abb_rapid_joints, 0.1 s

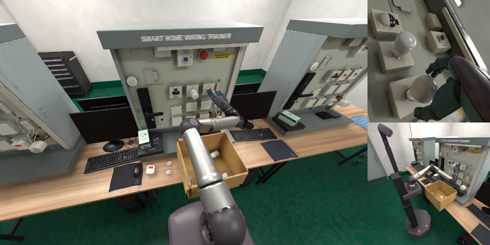R joints -5 78 -71 83 8 -106 29, 706 -206 516, 100 -1 0, 1 69 73, 71, tips 15 4 124, 24 90 126, 7 89 126, -10 41 66, -21 39 59. Torso joints 808. Base. Head -12 43. Camera 25 136 949, 71 -15 -68, -20 -98 0
MoveAbsJ [-5.0,78.2,-71.4,82.7,8.3,-106.2,29.5], vmax, fine, tool0;
g_MoveTo 70.9;
Set_thumb [15.0,3.6,124.4];
Set_index [23.6,89.6,125.6];
Set_middle [6.9,89.3,125.6];
Set_ring [-9.6,40.6,65.7];
Set_little [-21.3,39.5,59.3];
Set_torso [808.4];
Set_base [0.0,0.0,0.0];
Set_head [-11.6,43.0];

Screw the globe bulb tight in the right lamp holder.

MoveAbsJ [-3.3,84.8,-89.4,78.6,2.4,-111.4,12.3], vmax, fine, tool0;
g_MoveTo 71.1;
Set_thumb [15.1,3.7,124.5];
Set_index [23.6,89.8,125.6];
Set_middle [6.9,89.2,125.6];
Set_ring [-9.7,40.5,65.2];
Set_little [-21.1,39.3,58.4];
Set_torso [809.6];
